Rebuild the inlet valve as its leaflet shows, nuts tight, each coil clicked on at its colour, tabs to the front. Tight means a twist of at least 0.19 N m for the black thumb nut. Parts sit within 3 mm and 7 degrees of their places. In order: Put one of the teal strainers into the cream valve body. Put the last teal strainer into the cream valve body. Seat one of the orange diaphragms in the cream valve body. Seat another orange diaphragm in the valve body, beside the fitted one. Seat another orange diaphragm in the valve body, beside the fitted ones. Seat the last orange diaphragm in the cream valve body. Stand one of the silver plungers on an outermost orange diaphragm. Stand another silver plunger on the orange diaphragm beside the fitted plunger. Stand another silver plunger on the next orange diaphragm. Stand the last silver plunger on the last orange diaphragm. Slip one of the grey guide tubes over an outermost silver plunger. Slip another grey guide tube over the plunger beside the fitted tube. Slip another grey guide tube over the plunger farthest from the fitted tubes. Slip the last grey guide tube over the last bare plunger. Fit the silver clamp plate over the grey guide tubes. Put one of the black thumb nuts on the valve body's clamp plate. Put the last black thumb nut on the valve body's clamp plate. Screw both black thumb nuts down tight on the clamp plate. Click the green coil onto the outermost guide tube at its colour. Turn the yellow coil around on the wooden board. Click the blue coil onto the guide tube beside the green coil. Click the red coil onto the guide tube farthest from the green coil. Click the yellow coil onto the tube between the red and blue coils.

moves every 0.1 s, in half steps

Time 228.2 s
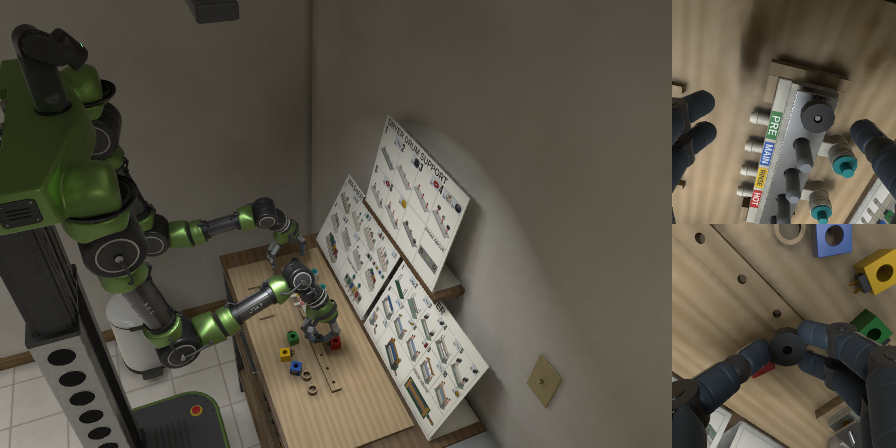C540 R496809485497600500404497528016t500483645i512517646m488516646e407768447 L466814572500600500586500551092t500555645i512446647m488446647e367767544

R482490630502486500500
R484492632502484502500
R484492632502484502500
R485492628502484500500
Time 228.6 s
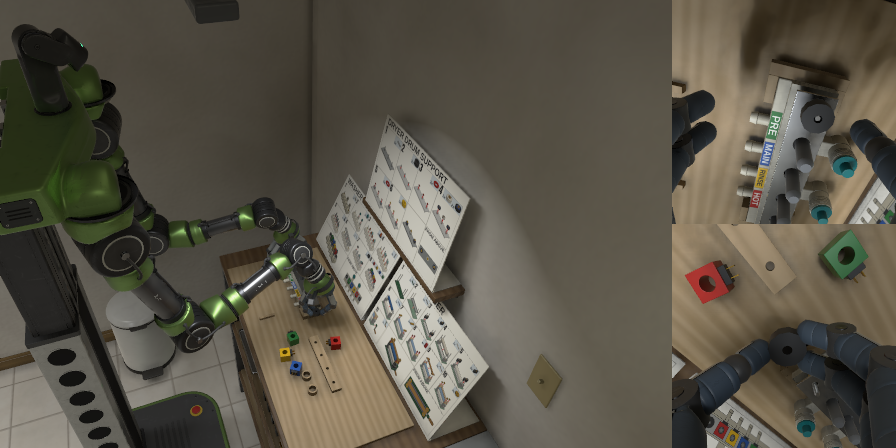C540 R493808512496600500402496518016t500483645i512517646m488516646e413765456 L466814572500600500586500551092t500555645i512446647m488446647e367768544

R485494620502486500500
R487498608502488500500
R491512580500492500500 L498498498500502500500
R493528548500494500500
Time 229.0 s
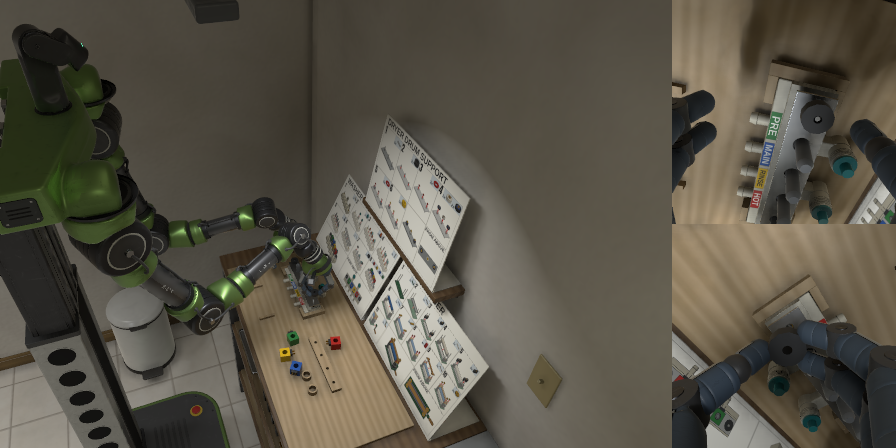C540 R491809530497600499401497511017t500483645i512517646m488516646e418761467 L466814572500600500586500550092t500555645i512446647m488446647e367768544

R494536520
R496534504
R498522498
R498512498
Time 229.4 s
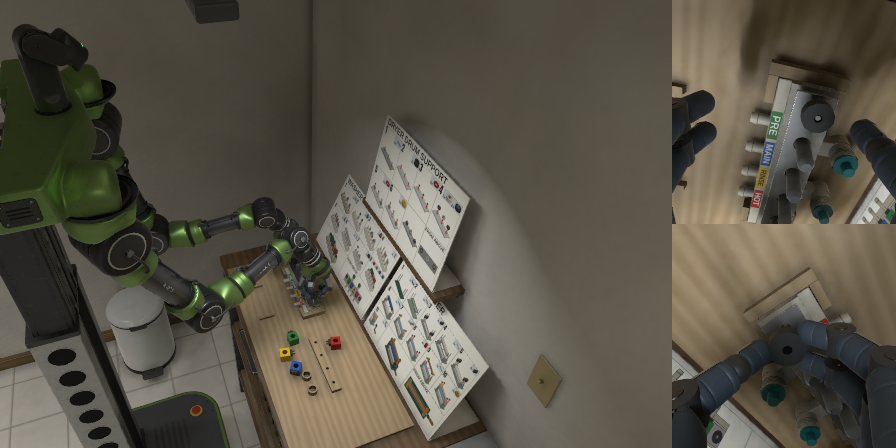C540 R491815531496600500401496510017t500483645i512517646m488516646e418760468 L466814572500600500587500550092t500555645i512446647m488446647e367768544

hold
hold
R498498498
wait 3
R498498496t500509497i500490497
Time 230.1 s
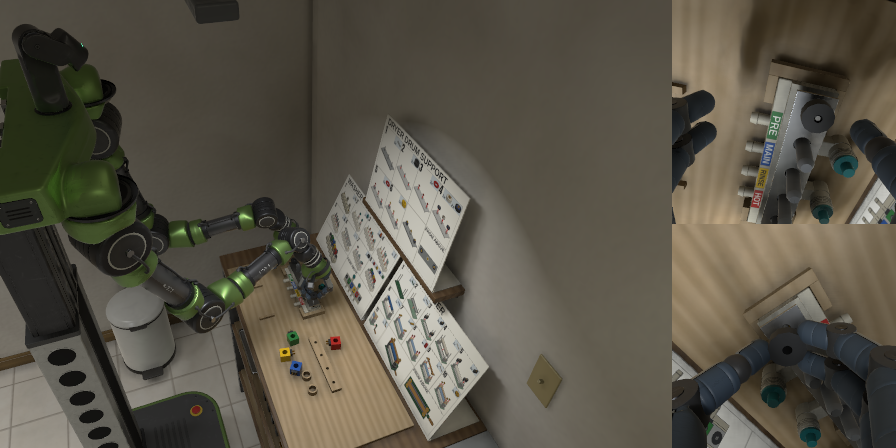C540 R491815531497600500401497510017t500483645i512517646m488516646e418760468 L466814572500600500587500550092t500555645i512446647m488446647e367768544

hold
hold
hold
R498498500500500498500
R498500500498500498500
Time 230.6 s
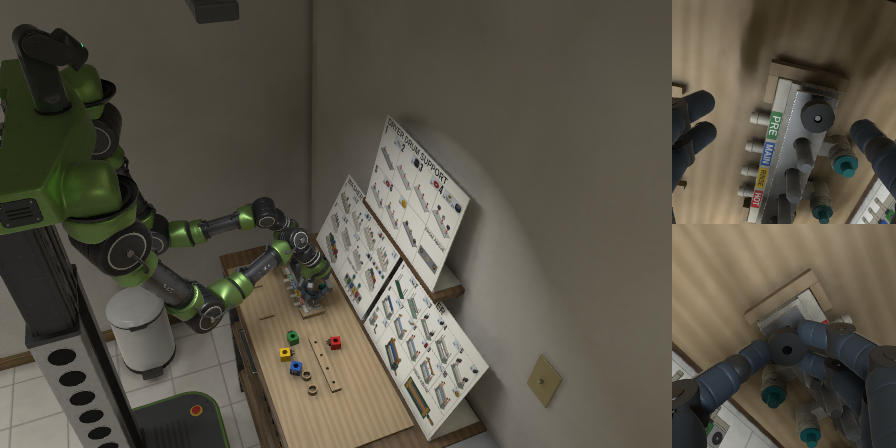C540 R491815531497600500401497510016t500483645i512517646m488516646e418761468 L466814572500600500587500550092t500555645i512446647m488446647e367768544

R498504500
R498506500
R498506500500500498500
R498506500
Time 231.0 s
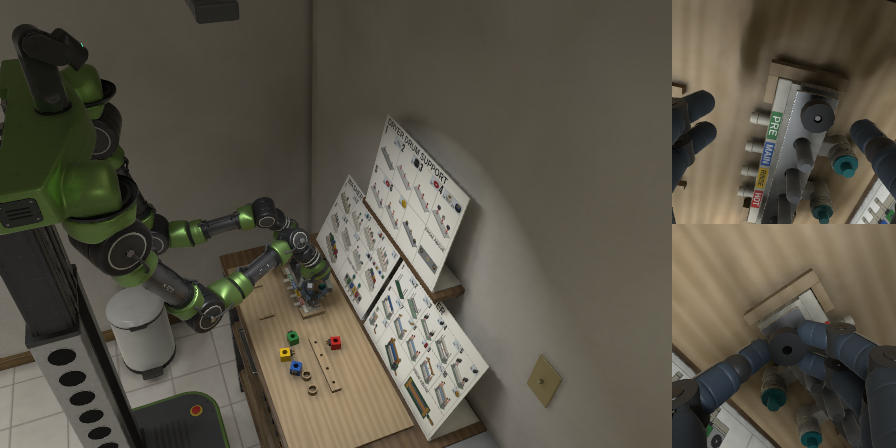C540 R491816531498600499401498510016t500483645i512517646m488516646e418761468 L466814572500600500587500550092t500555645i512446647m488446647e367768544

hold
hold
R498500498
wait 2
R498504498t500515494i500485495m500488496
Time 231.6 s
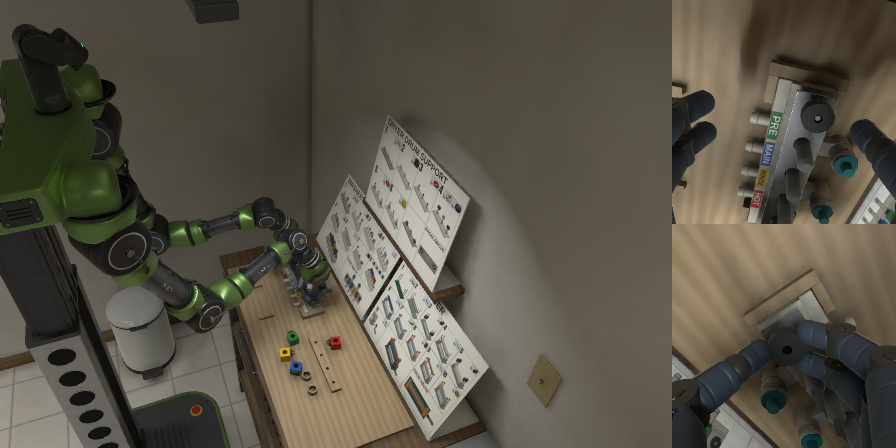C540 R490817531498600499401498510016t500483645i512517646m488516646e418761468 L466814572500600500587500550092t500555645i512446647m488446647e367768544

R498510498t500523489i500479491m500482493
R498514498t500523488
R498512498t500524488i500478490m500482492
R498508498t500523489
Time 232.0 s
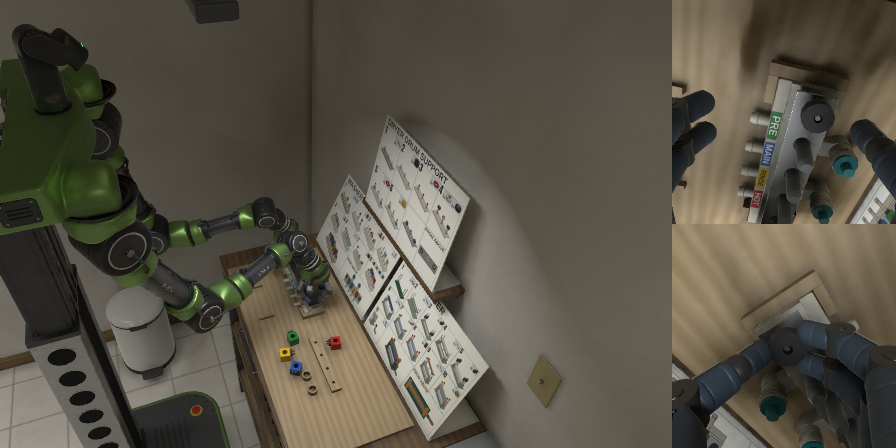C540 R490819531498600499401498510014t500484644i512517646m488515646e418761468 L466814572500600500587500550092t500555645i512446647m488446647e367768544

Rt500517492i500483493m500486494 L498500500
R498500498t500506498i500494498m500495499 L498508500
R498498498500498500500t500499500i500501500m500501500 L498518500
R494498496500492500500t500498500i500502500m500502500 L498524500500498500500
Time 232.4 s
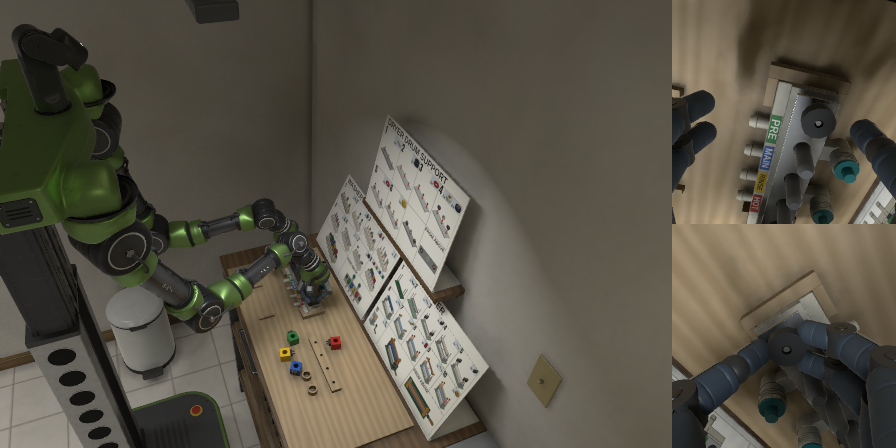C540 R490819531498600499400498510017t500482645i512518646m488516646e418761468 L466816572500600500587500550092t500555645i512446647m488446647e367768544

R490500496500482498500t500501500i500501500m500500499 L496524502
R486500494500472498500t500500499i500501500m500501500 L490516506
R482500494500464498500t500497499i500505500m500505500 L482506506
R478500492502458500500t500487500i500513500m500515501 L478500496
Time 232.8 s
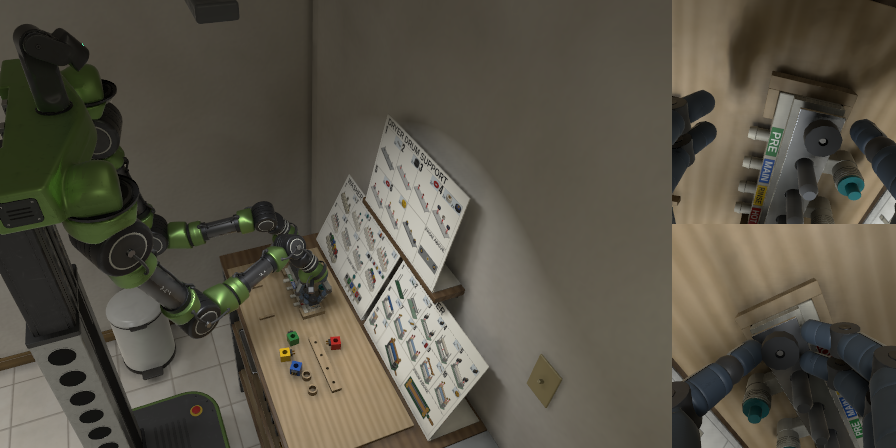C540 R489819531499600498400499492027t500476645i512521647m488519646e415762465 L464819573500600500586500551092t500555645i512446647m488446647e365768544

R474500494502454500500t500494500i500505500m500506500 L478500484
R476500494502454498500t500488500i500510500m500511500 L486500476
R478502494502458498500i500505500m500506500 L498500474
R480502496502464500500t500486499i500513500m500514500 L506500472
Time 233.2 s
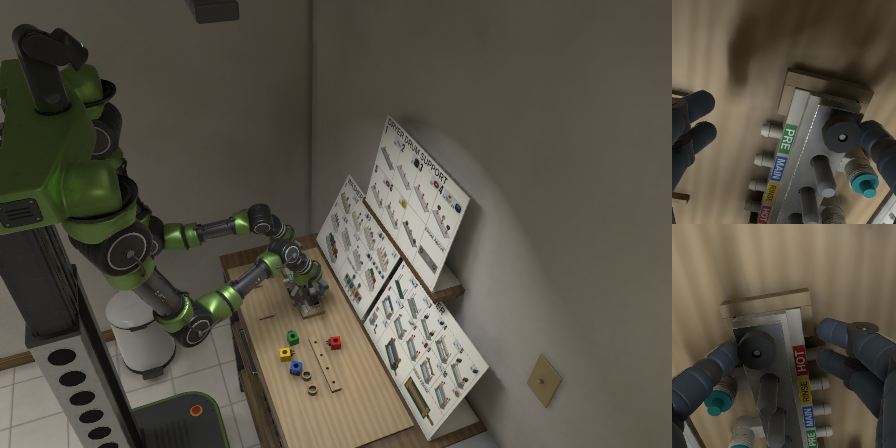C540 R485819530500600499406500466054t500460645i512531647m488531646e411765460 L463819570500600500586500551097t500560645i512446647m488446647e363768543

R482500496502470500500t500480498i500518500m500519500 L510498472t500495501
R482498500502480500500t500475498i500521500m500522500 L510498470t500494501
R480498502t500489500 L510498472t500493501
R476498494t500500502m500508500 L514500484t500494501
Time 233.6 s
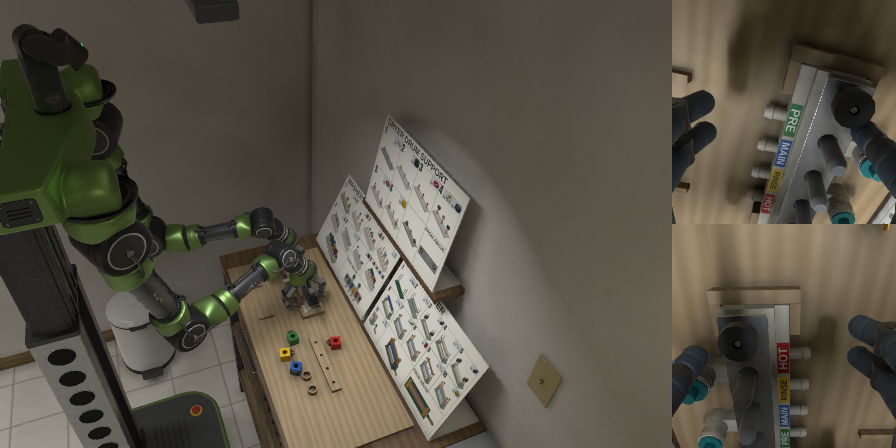C540 R482820530500600500410500455096t500439644i512552647m488553647e409766457 L465819565500600500586500551092t500554646i512446647m488446647e364768542

R478498484t500506502 L518500500
R486498478 L516500516t500501500
R496500476t500502500i500501500 L512500526
R504502474t500504500 L500496534
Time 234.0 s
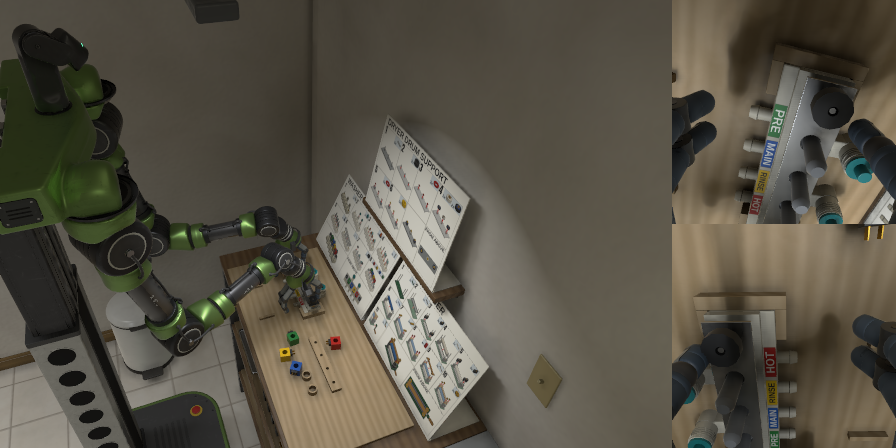C540 R480819527500600500411500455097t500440645i512554647m488554647e407767454 L468820569500600500586500551091t500554646i512446647m488446647e367767543

R506502470t500506501 L488496534
R506500468t500508501 L476496526t500501500
R506500470t500508501 L470498516
R512498482t500509501 L472498500
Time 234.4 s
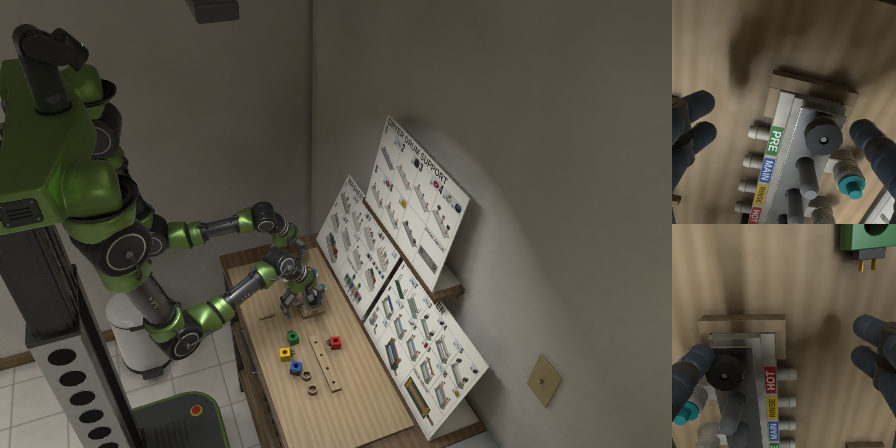C540 R482820522500600500411500455093t500444645i512554647m488554647e406767452 L464819573500600500586500551092t500555646i512446647m488446647e365768544

R518498496 L476498486
R520498514t500501500 L488498478
R516498528t500497500 L500500474
R502498534 L506502472
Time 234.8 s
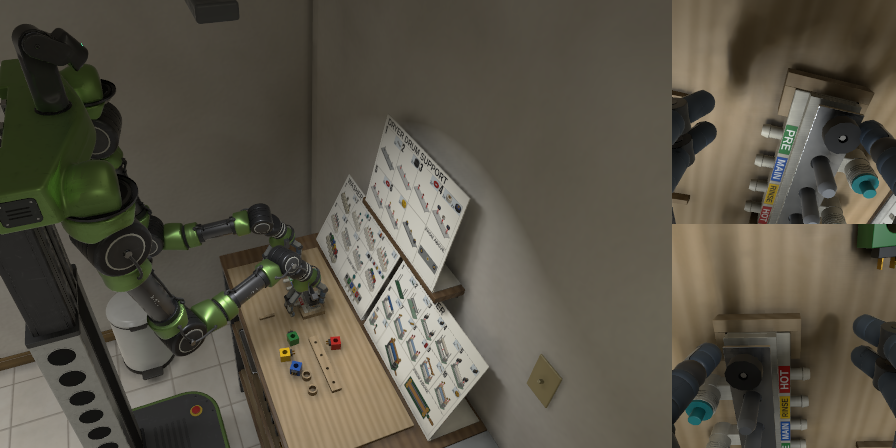C540 R485820525500600500410500455090t500447646i512554647m488554647e408766455 L463819570500600500586500551097t500560645i512446647m488446647e363768543

R490496534t500497500 L508500470t500494501
R478498526 L508500470
R474498516 L510498472t500492501
R472498500 L514498482
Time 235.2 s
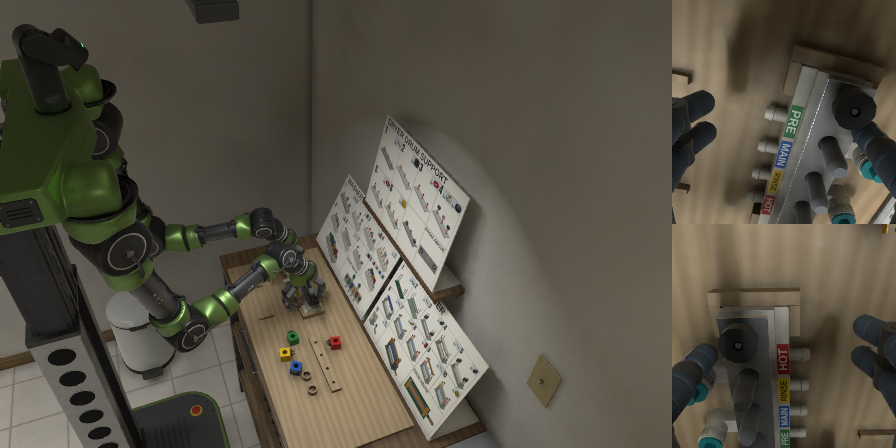C540 R482819529500600500410500456092t500445646i512554647m488554647e409766457 L465820565500600500586500551092t500555646i512446647m488446647e364768542

R476500488 L518498498t500495500
R488500480 L516498516t500501500
R498500476 L512498530t500503500
R504500472t500504500 L500498536
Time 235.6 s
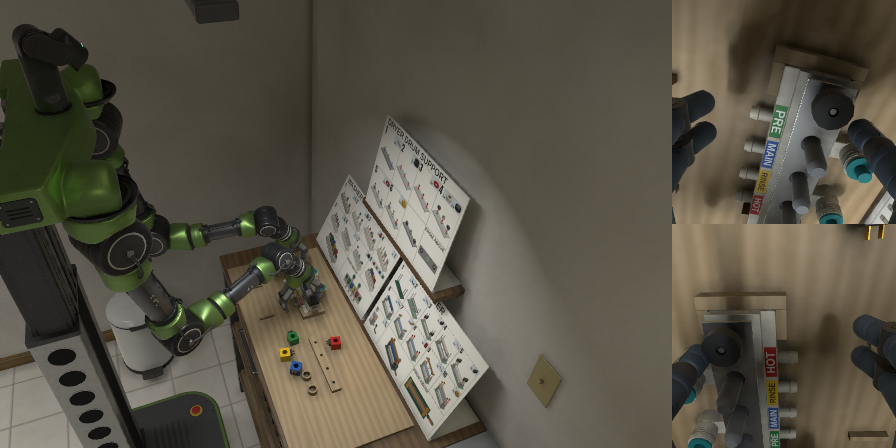C540 R480819527500600500411500455097t500440645i512554647m488554647e407767455 L468820569500600500586500551091t500554646i512446647m488446647e367767543

R506500470 L490496534
R508500468t500507501 L478498526
R508500470t500508501 L474496516
R512498482t500508501 L472498498
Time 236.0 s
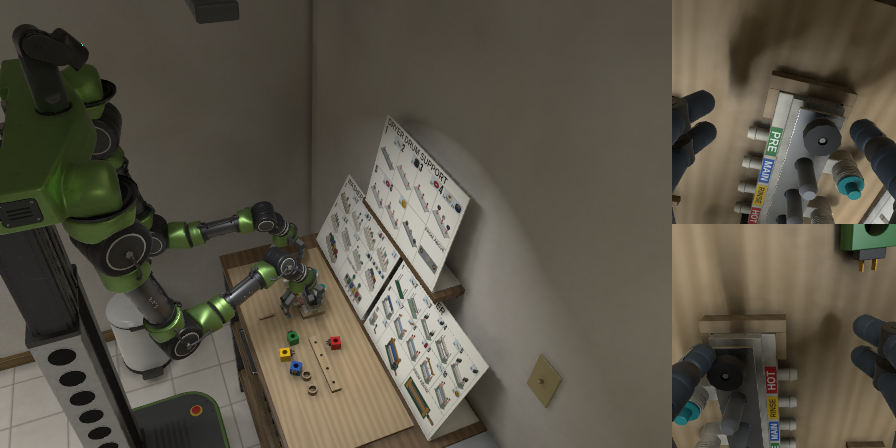C540 R482820522500600500410500455092t500445645i512554647m488554647e406767452 L464819573500600500586500551092t500555646i512446647m488446647e365768544

R516498496t500506501 L478498484
R518498514t500501500 L488500476
R516500526t500497500 L500500476
R504500532 L506500474
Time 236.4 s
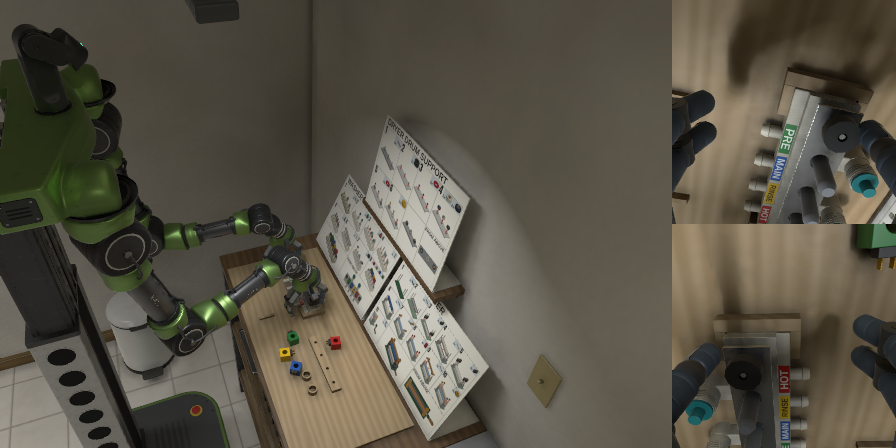C540 R485820525500600500410500455090t500447646i512554647m488554647e408766455 L463819570500600500586500551097t500560645i512446647m488446647e363768543

R492498534 L508498472t500495500
R478498528 L510498470t500494501
R472496518 L510498472t500493501
R472498502 L514498482
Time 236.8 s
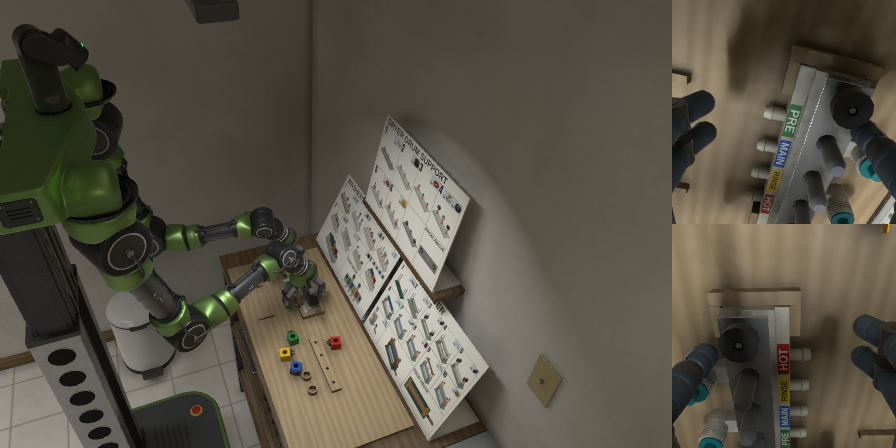C540 R482819530500600500410500455092t500445646i512554647m488554647e409766457 L465819566500600500586500551092t500554646i512446647m488446647e364768542

R478500486 L518498498t500497500
R490500478 L518498514t500501500
R498500476 L512500528
R504500474t500503500 L500498534t500502500
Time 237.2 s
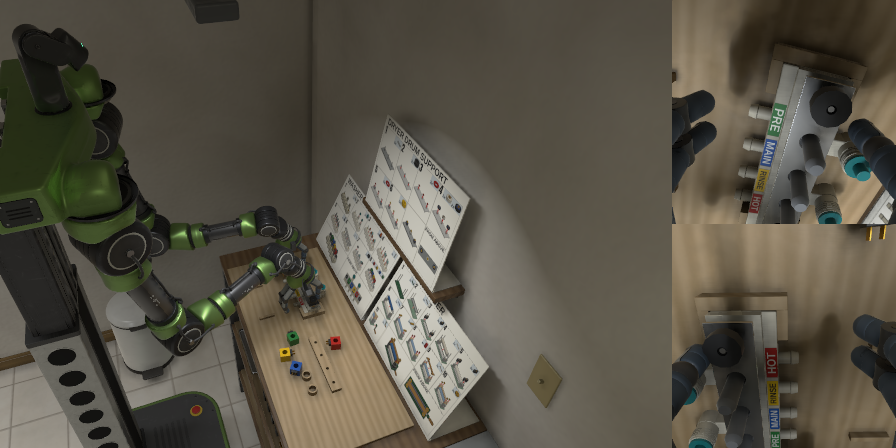C540 R480819527500600500411500455096t500441645i512554647m488554647e407767455 L468819569500600500586500551091t500554646i512446647m488446647e367767543

R506498470t500505501 L490498534
R506498470t500506501 L486496522
R506498472t500507501
R512500482
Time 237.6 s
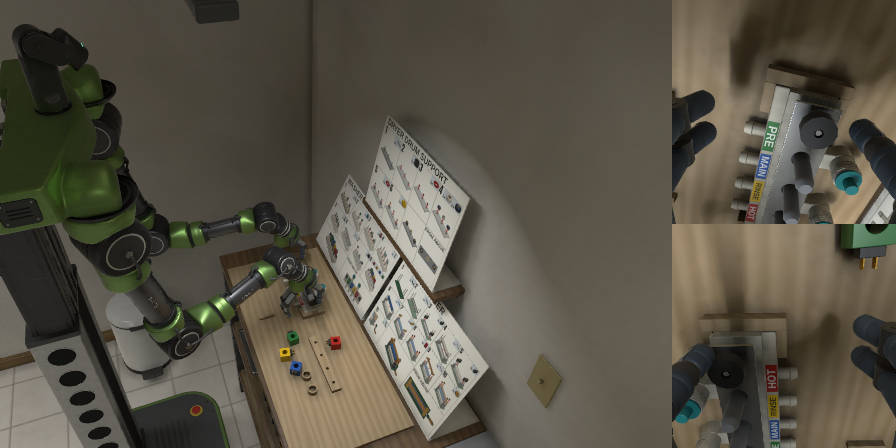C540 R482819522500600500410500455093t500444646i512554647m488554647e406767453 L466819572500600500586500551092t500555646i512446647m488446647e367768544

R516500496t500506500
R518500514t500501500
R514500526t500498500 L500500500
R502500532
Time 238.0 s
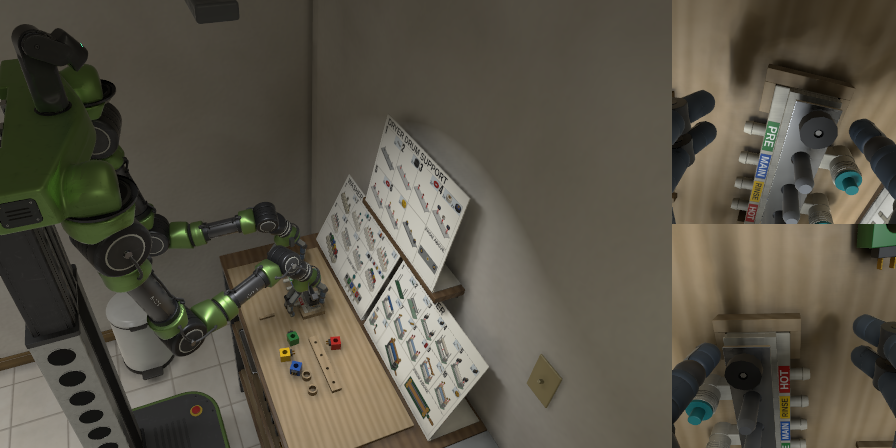C540 R485820525500600500410500456091t500446646i512554647m488554647e408766455 L466819572500600500586500551092t500555646i512446647m488446647e367767544

R492498534
R488498522
hold
hold
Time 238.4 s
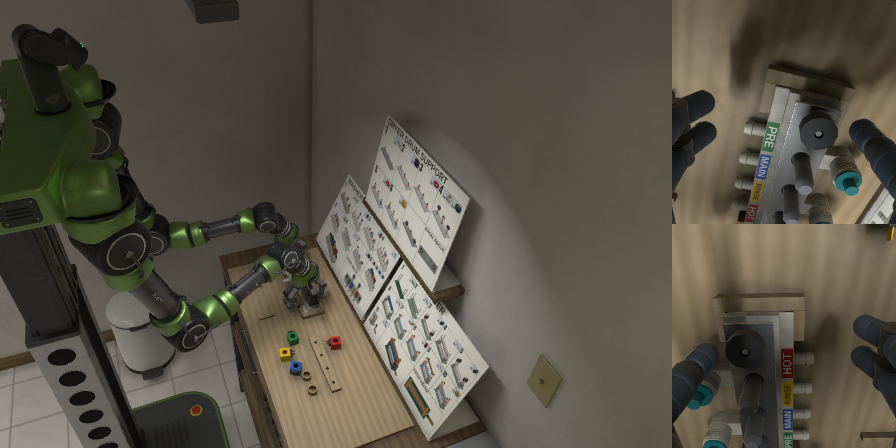C540 R484820529500600500410500455092t500445646i512554647m488554647e409766457 L466819573500600500586500551092t500555646i512446647m488446647e367768544

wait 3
R500500500
L498498500
hold
R498498500
hold
hold
